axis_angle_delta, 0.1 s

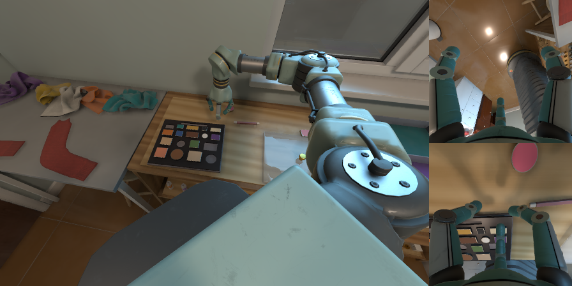R 527 -364 67, 0 1 -100, -96 -28 0, 47, tips 0 -45 147, 21 12 147, -22 13 146. L 425 511 342, -1 0 -100, 70 -71 0, 142, tips 0 82 147, 71 -41 147, -71 -41 147. Base. Head -34 54. Camera 86 -40 599, 48 -33 -81, -56 -83 0

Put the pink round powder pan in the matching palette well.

right position: 2.7 -6.0 -0.6; rotation: -0.04 -0.02 -1.00 13.0; gripper: 4.7; thumb: 0.0 0.0 0.0; index: 0.0 0.0 0.0; middle: -0.1 0.1 -0.1
left position: 0.0 0.0 0.0
base: 0.0 0.0 0.0
